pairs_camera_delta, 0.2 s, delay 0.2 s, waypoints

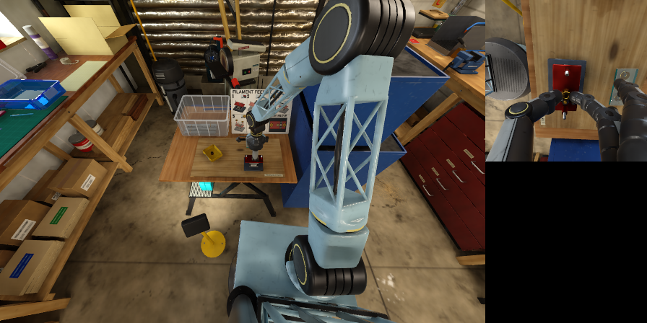R 68 -37 952, 0 58 82, 2 -82 58, 11, tips 0 -19 175, 30 94 176, 0 16 177, -30 95 177. Camera 871, 0 -57 -82

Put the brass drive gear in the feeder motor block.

position x=+0 y=+4 z=+6 rotation rx=+0.1 ry=+0.0 rz=+0.0 grip=-11 thumb thumb_x=+0 thumb_y=+16 thumb_z=-7 index index_x=+0 index_y=+1 index_z=+0 middle middle_x=+0 middle_y=-25 middle_z=-12 ring ring_x=+0 ring_y=+0 ring_z=+0
